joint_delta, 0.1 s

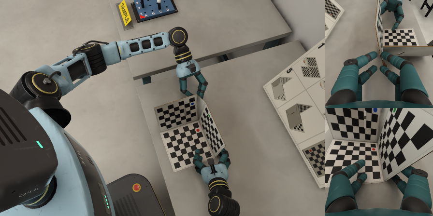R joints 24 41 -57 102 74 -29 38, 456 -6 37, 33 79 -52, 94 -26 21, 58, tips 19 -37 131, 19 37 131, -19 36 131, -19 -36 131. L joints 37 41 -35 72 102 -83 0, 512 193 90, -4 -78 -62, -99 10 -6, 7, tips 18 12 131, 19 -11 131, -19 -11 131, -19 10 130. Torso joints 767. Base. Camera 236 -164 938, 15 40 -91, 89 -44 -4

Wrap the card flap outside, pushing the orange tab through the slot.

R494493496489485514495499t500500500i500499500m500501500r500490501 L495503496515504509616499t500499500i500500500m500500500r500502501 B500500500
